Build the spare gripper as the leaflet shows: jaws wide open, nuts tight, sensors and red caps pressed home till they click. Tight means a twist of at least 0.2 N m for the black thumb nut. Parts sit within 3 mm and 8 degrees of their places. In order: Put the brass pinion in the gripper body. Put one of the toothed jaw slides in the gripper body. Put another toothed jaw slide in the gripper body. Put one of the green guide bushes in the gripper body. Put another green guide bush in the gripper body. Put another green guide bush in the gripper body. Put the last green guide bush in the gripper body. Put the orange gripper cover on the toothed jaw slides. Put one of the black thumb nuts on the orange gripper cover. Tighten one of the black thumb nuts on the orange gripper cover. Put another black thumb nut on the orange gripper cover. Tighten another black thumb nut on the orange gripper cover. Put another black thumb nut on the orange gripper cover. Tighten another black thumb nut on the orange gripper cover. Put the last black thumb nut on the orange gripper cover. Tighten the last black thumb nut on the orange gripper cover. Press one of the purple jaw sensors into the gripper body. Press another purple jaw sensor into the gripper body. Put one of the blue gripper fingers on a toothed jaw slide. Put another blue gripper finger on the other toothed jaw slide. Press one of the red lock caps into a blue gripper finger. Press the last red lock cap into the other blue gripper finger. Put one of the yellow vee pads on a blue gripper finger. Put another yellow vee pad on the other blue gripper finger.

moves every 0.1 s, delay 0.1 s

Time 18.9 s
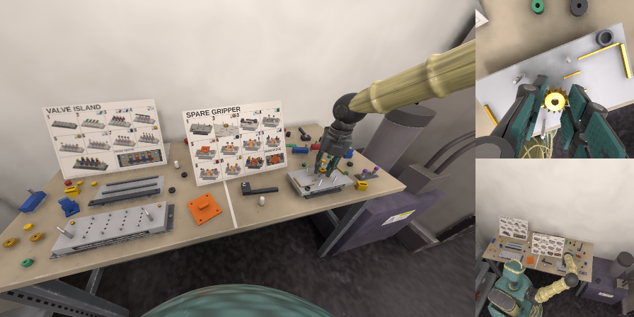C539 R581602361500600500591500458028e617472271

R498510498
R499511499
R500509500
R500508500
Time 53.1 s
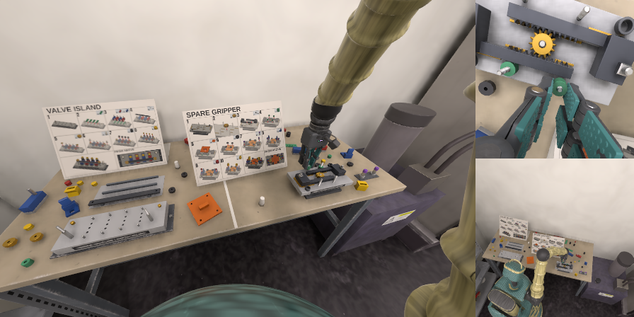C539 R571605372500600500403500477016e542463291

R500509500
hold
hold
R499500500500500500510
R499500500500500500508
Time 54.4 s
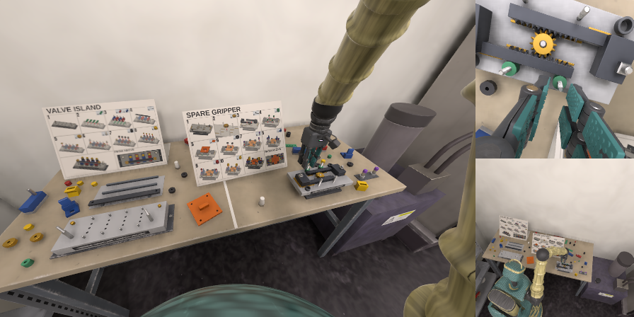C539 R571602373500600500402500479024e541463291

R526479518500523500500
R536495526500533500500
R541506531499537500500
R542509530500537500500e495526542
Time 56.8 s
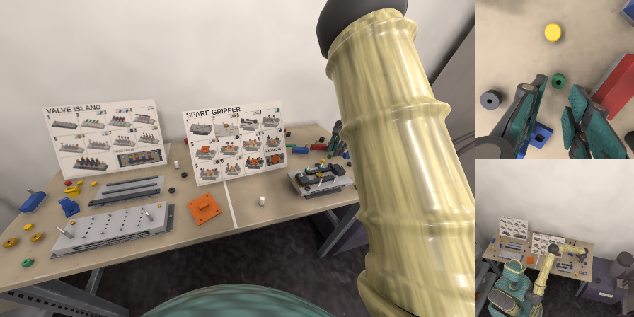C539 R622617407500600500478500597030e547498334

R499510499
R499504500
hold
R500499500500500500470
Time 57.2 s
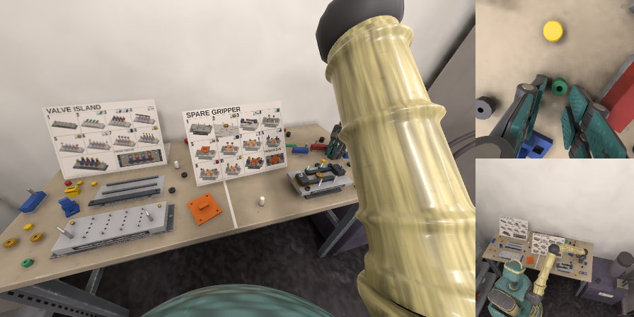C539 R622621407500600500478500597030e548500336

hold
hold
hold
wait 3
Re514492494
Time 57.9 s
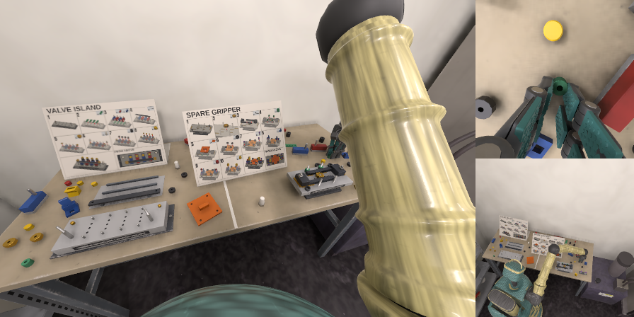C539 R622621407500600500478500597016e548500336

Re524486490
Re526487489
Re525488489
R499495500e524488489
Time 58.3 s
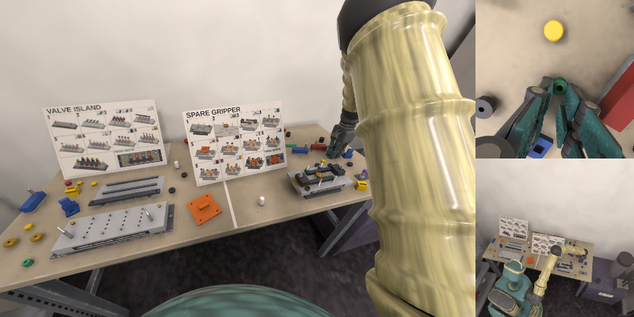C539 R622621407500600500478500597016e556495332

R500486500e516487488
R500475499
R498464496500502500500
R494460489500508500500
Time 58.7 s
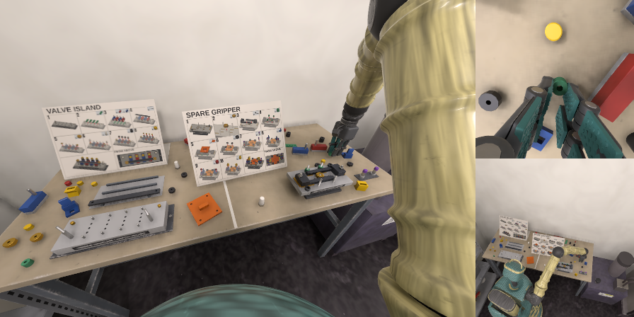C539 R622615407500600500478500597016e562490327

R488467476500518500500
R483477464500527500500
R480486458499531500500
R479491456499533500500
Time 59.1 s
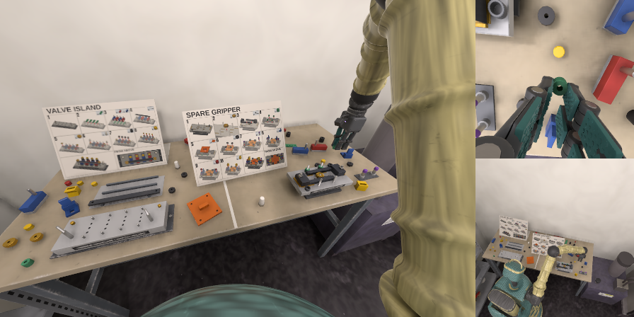C539 R617601397500600501503499600016e551481318

R479493456499534501500
R478493455499534501500e459492480
R479493455499534500500e472486472
R479494455499534500500e486479464
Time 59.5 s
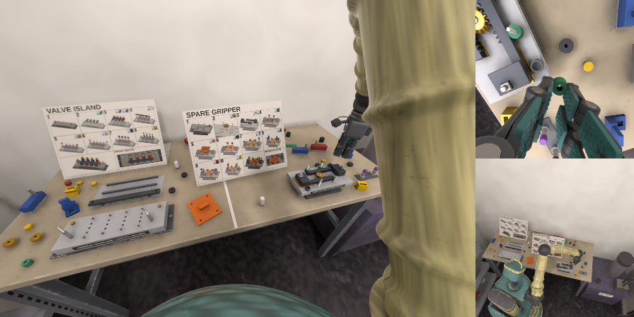C539 R607597378500600501551499586016e532476309

R479494455499534501500e492477461
R479494457499533501500e493479460
R479494459499531500500e494481460
R482497465499526500500e495485467
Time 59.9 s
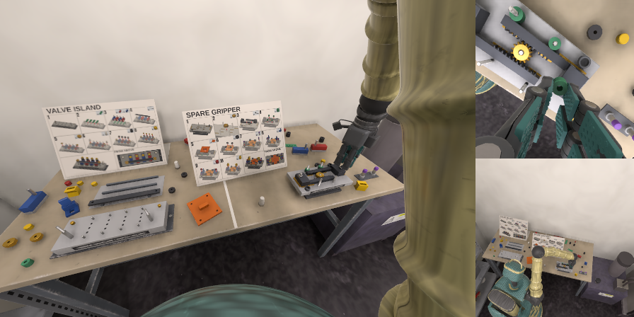C539 R598594359500600501587500549016e527466292

R490505477500517500500e497493485
R495511489499509501500
R499509497
R500503499
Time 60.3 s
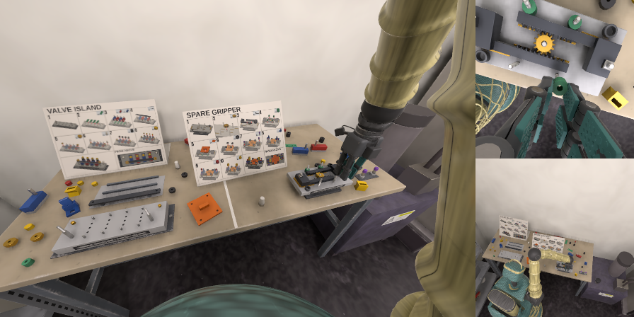C539 R593596348500600500597500523016e525463284

hold
hold
hold
hold
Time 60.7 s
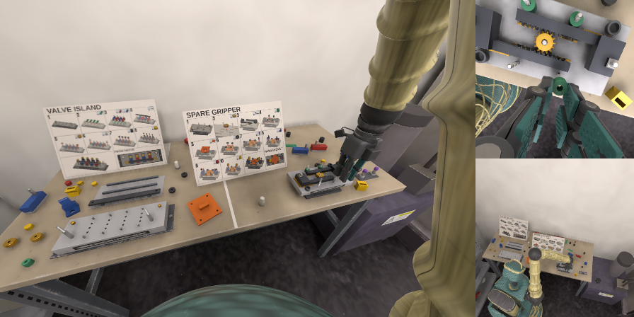C539 R593597348500600500597500523016e525463284

R500500500
hold
R499502500
R499506499
R499510499
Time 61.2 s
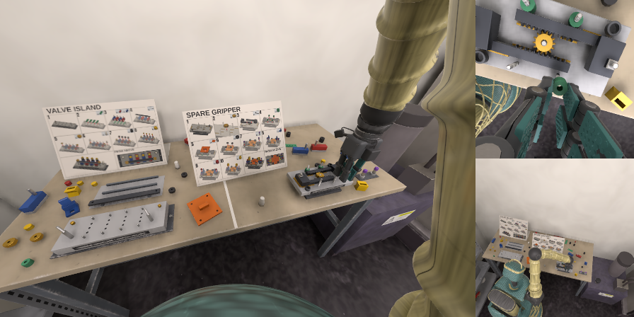C539 R593597348500600500597500523016e525463285

R500512500
R500514500
R500517500
R499517500
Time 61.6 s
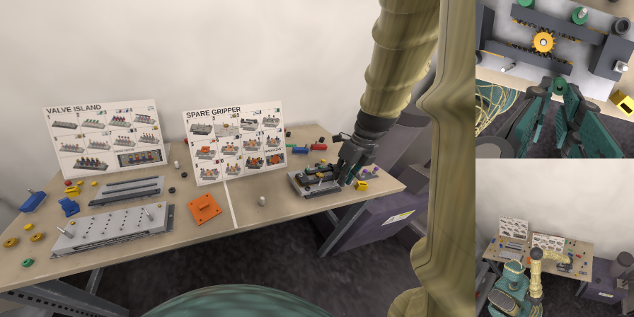C539 R593603348500600499597500523016e528464288

R499512500501500499500
R500507499
hold
hold
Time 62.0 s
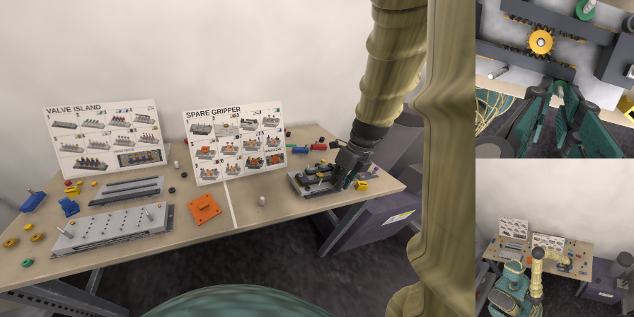C539 R593608348501600500597499523016e530465291

hold
R500500500500500500510
R500500500500500500508
hold
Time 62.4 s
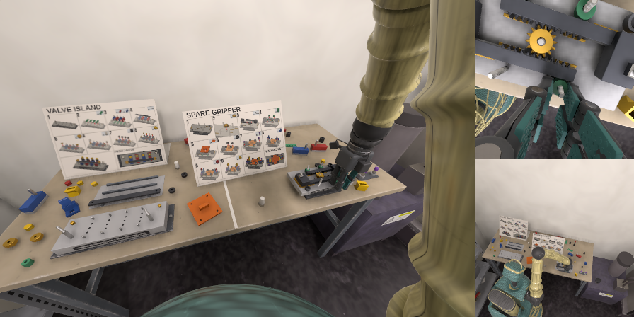C539 R593608348500600500597500523020e530465291

R499500500
hold
hold
hold
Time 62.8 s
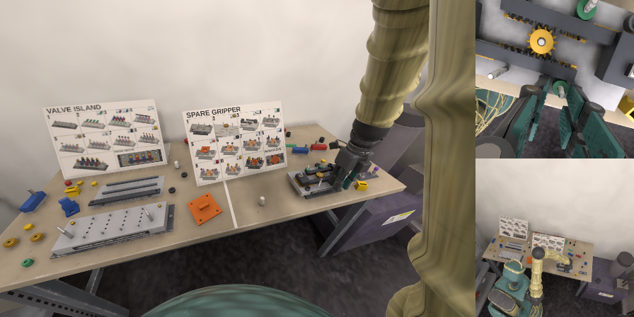C539 R592608348500600500597500523024e530465291

R500489500
R499477500500499500500
R492467500500495500500
R486465500500491500500e494488468
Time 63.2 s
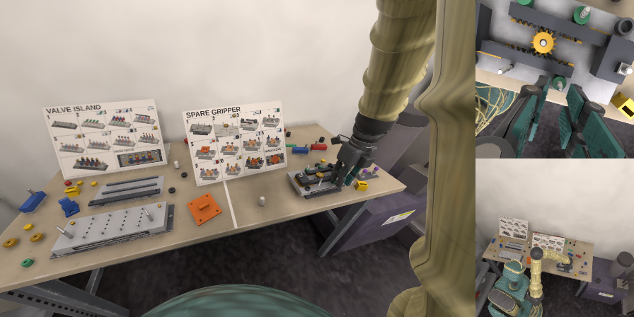C539 R592602348500600500597500524024e527464288

R489477500499493500500e509487473
R497492500e519490485
Re522493492
R495500501500497501506e519493491
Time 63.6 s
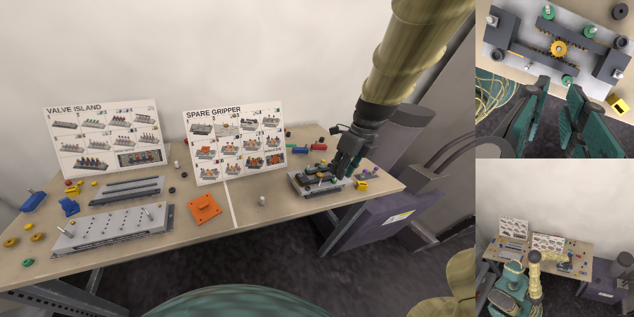C539 R588594348500600500595500532024e529459277

R475497501501483500500e510493484
R456497502500470500500e503492478
R448499502500465500500
R448502503500464500500
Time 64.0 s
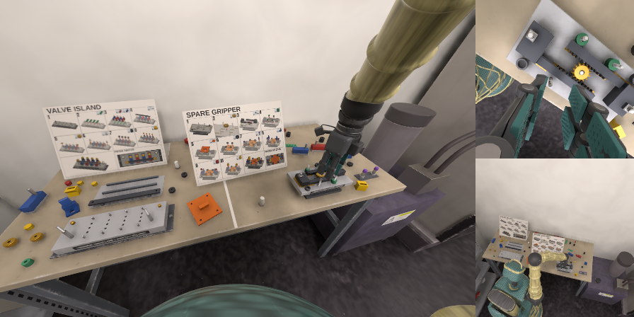C539 R575593349501600500580500560030e534456271

R448504502500463501500
R448504502500464501500
R453504502500468501500e495500497
R457504502499471501500e510498501
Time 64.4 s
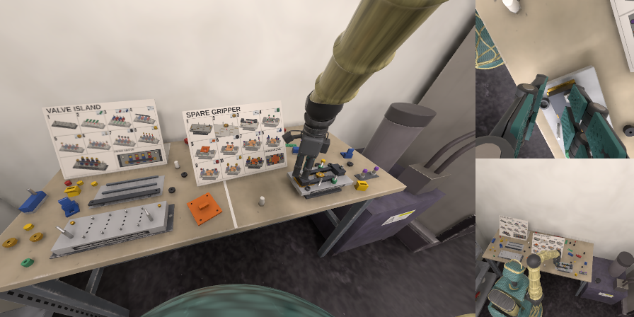C539 R553594351501600500538499593030e534454265

R456503502499470501500e528497504
R454504502500467502500e524498506
R450504502500464501500e514501510
R446504503500464501500
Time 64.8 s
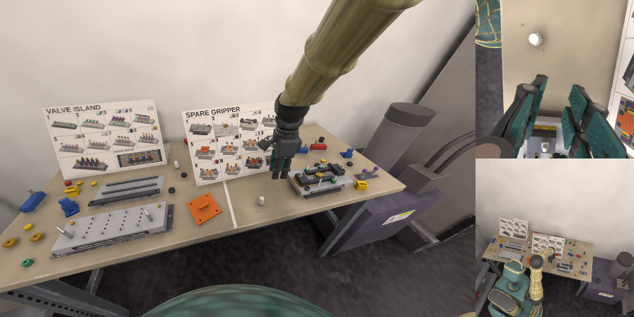C539 R533596352501600500490500600030e539454266

R448504503500465501500
R454504502500468501500
R463503501500474501500
R473502501499482501500
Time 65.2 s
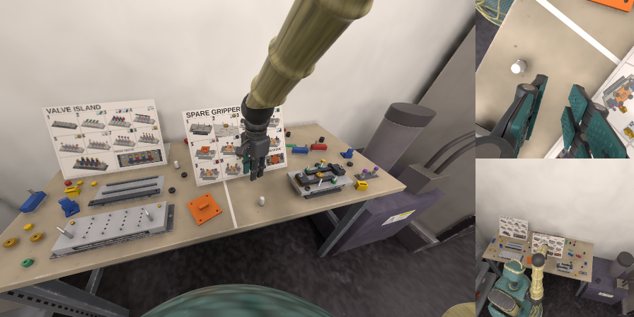C539 R512598353501600501443500582030e541456272

R485501501499490501500
R495501500500496501500
hold
R500500500
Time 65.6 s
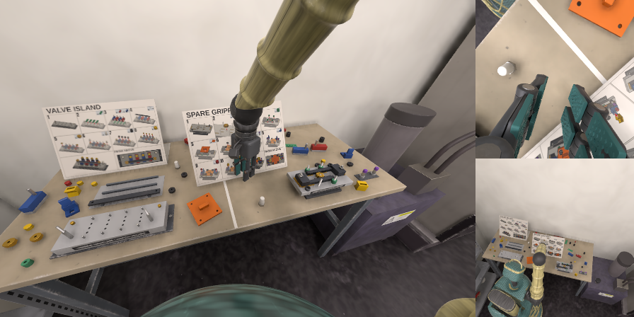C539 R506598354500600500432500574030e541457275

hold
R500500500
hold
B500500508
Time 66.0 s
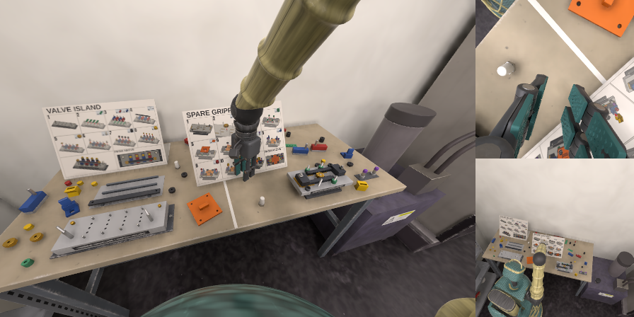C539 R506598354500600500432500574030e542457275

R499500500 B500500522
B500500538
R498500500 B500500551
R498500500 B500500561
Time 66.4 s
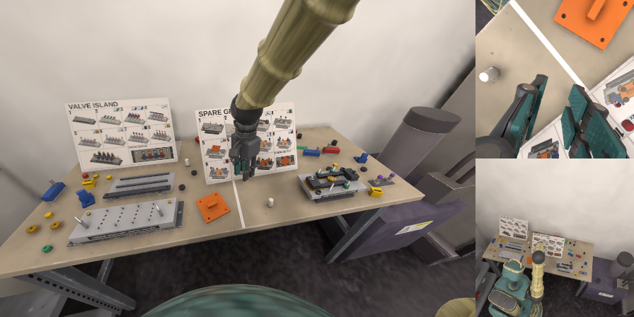C539 R506598354500600500432500574030e543457275

R499500500500499500500 B500500567
R499500500 B500500569
B500500568
B500500562
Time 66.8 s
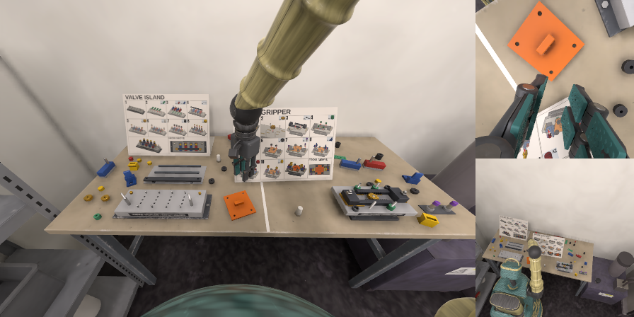C539 R506598354500600500432500573030e543457274

B500500551
B500500538
B500500523
R502500500 B500500509
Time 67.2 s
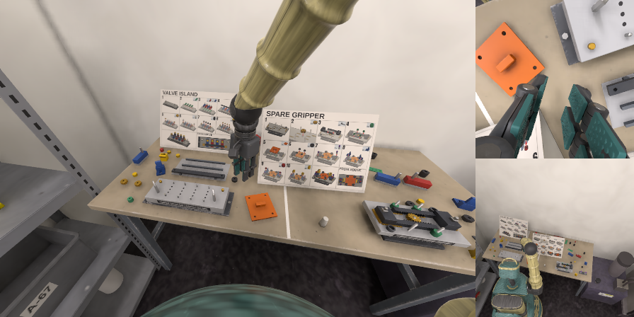C539 R506598354500600500432500573030e542457275

R502500500500501500500
hold
hold
R489499499500493500500
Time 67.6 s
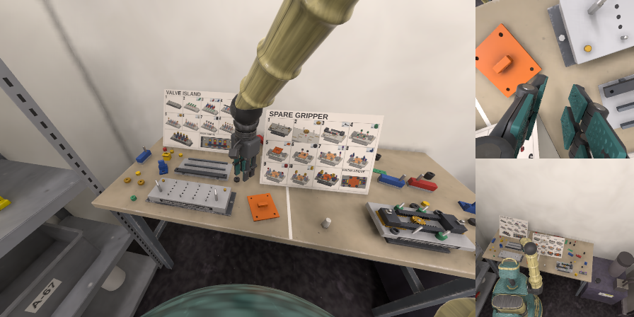C539 R506598354500600500432500574030e541457276

R478498498500485500500
R465497497500477500500
R455496496500471500500
R451495495500467500500
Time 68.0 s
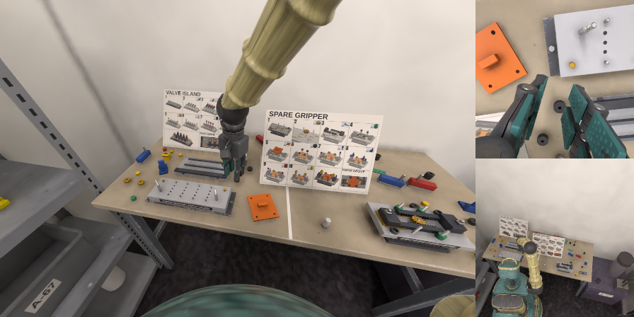C539 R494597353500600500415500553030e541458278

R449495495500466500500e501508521
R449495495500466501500e500510524
R449495496499465501500e496512524
R448495495499465501500e493513525
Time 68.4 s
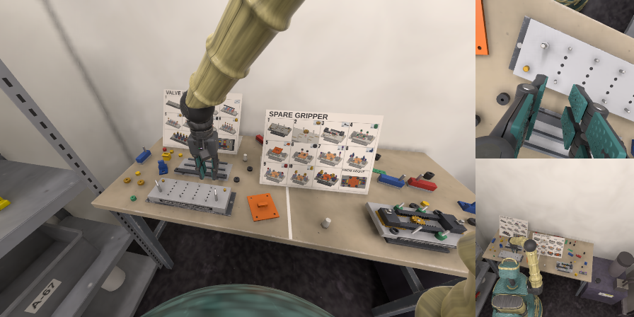C539 R472595351501600500400501503030e539461286

R448495495500466501500e492515526
R448495495500466501500
R449496495500466501500
R449496495500466501500
